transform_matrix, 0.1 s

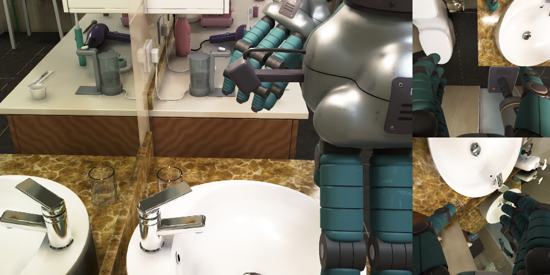R 832 -141 1123, 45 29 -84, 41 77 49, 124, tips 0 -85 232, 37 68 234, 0 68 234, -37 68 234. L 776 410 1226, 0 0 -100, 0 -100 0, 202, tips 0 120 232, 37 -117 234, 0 -117 234, -37 -117 234. Camera 902 761 1546, 4 -86 -51, -100 -4 0
right matrix: -0.796 0.406 0.449 0.832 0.560 0.774 0.294 -0.141 -0.228 0.485 -0.844 1.123; gripper: 0.124; thumb: 0.000 -0.085 0.232; index: 0.037 0.068 0.234; middle: 0.000 0.068 0.234; ring: -0.037 0.068 0.234
left matrix: 1.000 0.000 -0.002 0.776 0.000 -1.000 -0.001 0.410 -0.002 0.001 -1.000 1.226; gripper: 0.202; thumb: 0.000 0.120 0.232; index: 0.037 -0.117 0.234; middle: 0.000 -0.117 0.234; ring: -0.037 -0.117 0.234

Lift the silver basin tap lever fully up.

right matrix: -0.711 0.433 0.554 0.845 0.661 0.681 0.315 -0.114 -0.241 0.590 -0.770 1.100; gripper: 0.103; thumb: 0.000 -0.073 0.232; index: 0.037 0.056 0.234; middle: 0.000 0.056 0.234; ring: -0.037 0.056 0.234
left matrix: 1.000 0.000 -0.001 0.776 0.000 -1.000 -0.001 0.410 -0.001 0.001 -1.000 1.226
